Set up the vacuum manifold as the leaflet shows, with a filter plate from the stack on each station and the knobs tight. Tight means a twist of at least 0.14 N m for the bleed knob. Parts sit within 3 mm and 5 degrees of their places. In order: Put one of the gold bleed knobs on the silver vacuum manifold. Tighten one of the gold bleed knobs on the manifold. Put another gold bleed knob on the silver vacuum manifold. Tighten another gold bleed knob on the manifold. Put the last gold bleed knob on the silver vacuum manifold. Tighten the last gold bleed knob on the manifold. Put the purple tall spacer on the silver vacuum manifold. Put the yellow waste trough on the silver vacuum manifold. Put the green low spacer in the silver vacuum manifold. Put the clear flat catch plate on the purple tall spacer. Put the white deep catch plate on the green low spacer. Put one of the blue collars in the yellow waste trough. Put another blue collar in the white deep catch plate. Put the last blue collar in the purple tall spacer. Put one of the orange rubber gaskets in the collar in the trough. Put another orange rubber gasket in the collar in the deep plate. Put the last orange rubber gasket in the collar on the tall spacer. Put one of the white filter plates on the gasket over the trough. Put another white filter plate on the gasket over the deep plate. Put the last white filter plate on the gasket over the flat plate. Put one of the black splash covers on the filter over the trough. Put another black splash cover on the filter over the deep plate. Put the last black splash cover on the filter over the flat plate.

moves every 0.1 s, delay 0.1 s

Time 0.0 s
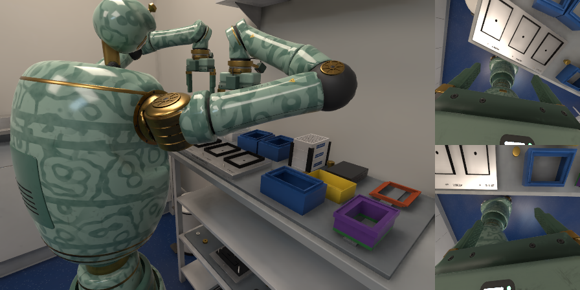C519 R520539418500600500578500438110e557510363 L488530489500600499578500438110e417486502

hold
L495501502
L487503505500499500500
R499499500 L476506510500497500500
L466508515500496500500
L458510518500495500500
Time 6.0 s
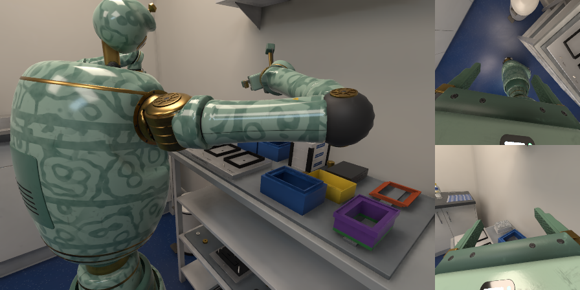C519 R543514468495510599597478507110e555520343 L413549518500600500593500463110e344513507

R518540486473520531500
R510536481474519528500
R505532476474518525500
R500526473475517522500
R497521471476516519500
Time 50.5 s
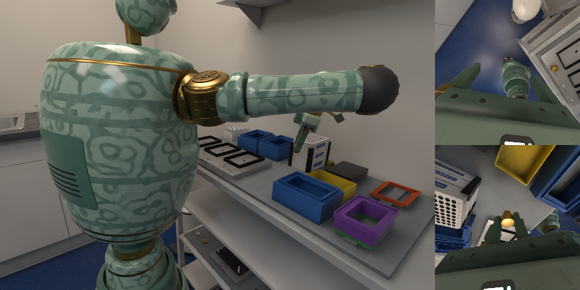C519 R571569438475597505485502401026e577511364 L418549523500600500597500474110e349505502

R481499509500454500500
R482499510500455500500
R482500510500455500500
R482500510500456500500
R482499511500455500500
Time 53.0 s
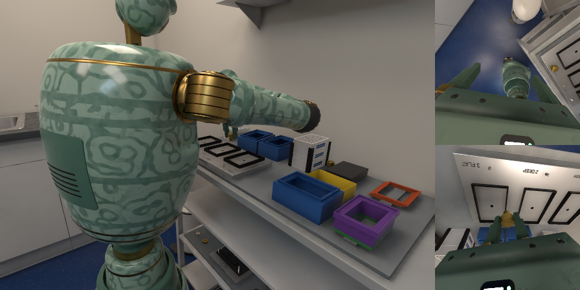C519 R517568468511597523412499548026e567538416 L417549523500600500597500474110e349505502

R476499510501455500500e484529508
R476500509501454500500e486521509
R476500508500454499500e484517511
R476499508500454499500e484512513
R476500507501454500500e484510514
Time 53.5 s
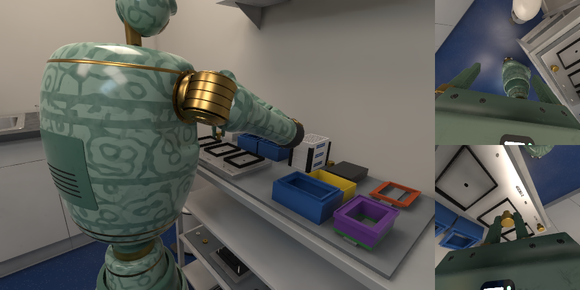C519 R504568473491597524407500464026e558551421 L418549523500600500597500474110e349505502

R478501506501454500500e487506513
R481502506500455500500e486503514
R482506505500459500500e482508514
R483512504501464500500
R489522503501479500500
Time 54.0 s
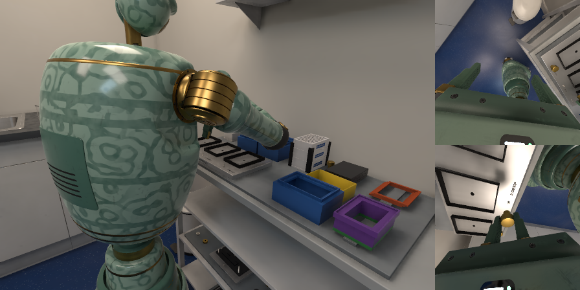C519 R493570476476597509466501406026e549555428 L418549523500600500597500474110e349505503

R494529501
R497525500
R499515499500500499500
R500506499
hold
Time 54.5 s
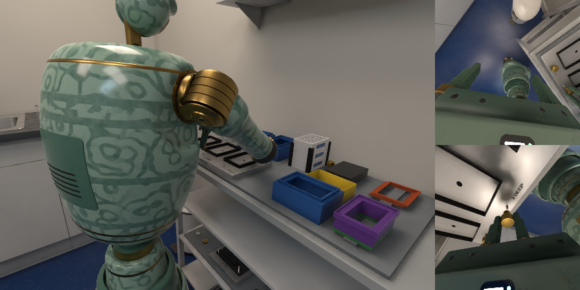C519 R489582477475597505484501401026e541566426 L418549523500600500597500474110e349505503

hold
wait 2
R499500500
R499502500
R500504499
R500504499500499500500
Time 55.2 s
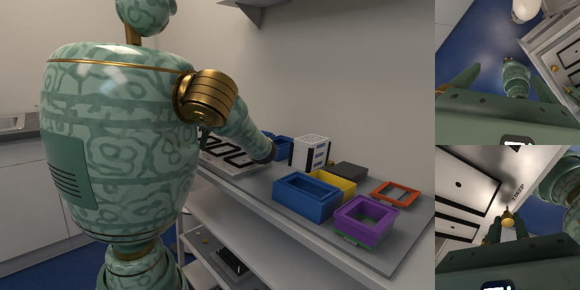C519 R489583477475597505484501401026e541567426 L417549523500600500597500474110e349505502

R500504499
R499505499
R499505499e494507497
R500504500
R500504500
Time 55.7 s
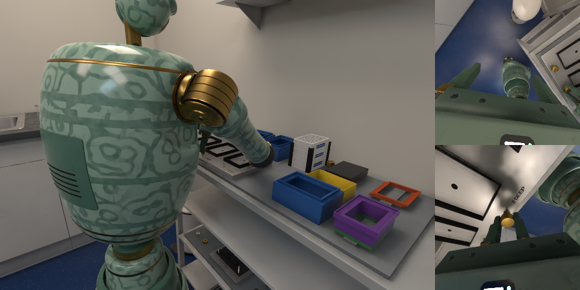C519 R489586477475597505485501401026e539570424 L417549523500600500597500474110e349505502

R500504499
R500504499
R500503499
R500499499
R500499500
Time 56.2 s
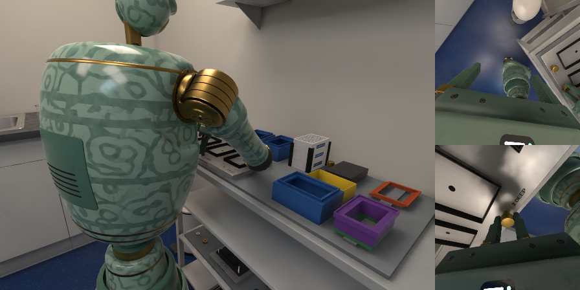C519 R489588477475597505485501401026e538571423 L417549523500600500597500474110e349505502

hold
hold
hold
hold
R500499500500500500510
hold
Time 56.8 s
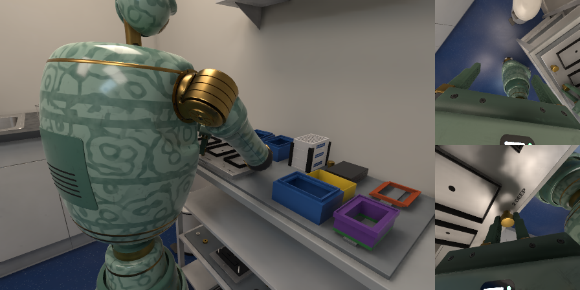C519 R489588477475597505485501401029e538571423 L417549523500600500597500474110e349505502

hold
R500500499499500495500
R501500499498500488500
R501499500498500484500
R501499500497500484500e509467522
